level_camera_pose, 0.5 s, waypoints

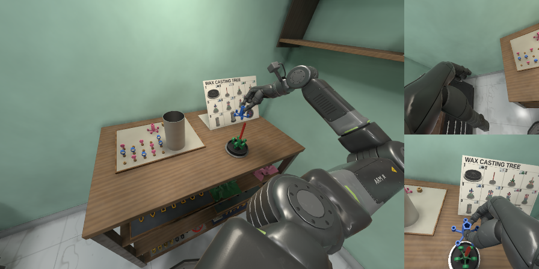R 208 281 537, -46 88 -7, -17 -1 99, 2, tips 16 36 124, 17 61 125, 7 45 63, -11 43 56, -22 42 51. L -283 21 90, 0 100 -1, 75 0 -66, 96, tips 15 12 123, 21 -106 124, 4 -106 125, -13 -107 122, -28 -104 102. Head -49 37. Camera 531, 4 64 77, 100 -6 0
R552570384454588493483499599002t500500500i500500500m500500500r500500500l500500500 L429505273500600499575500434096t500500500i500500500m500500500r500500500l500500500 E500500

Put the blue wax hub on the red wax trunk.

R558575380454588492483499598000t502515495i502485495
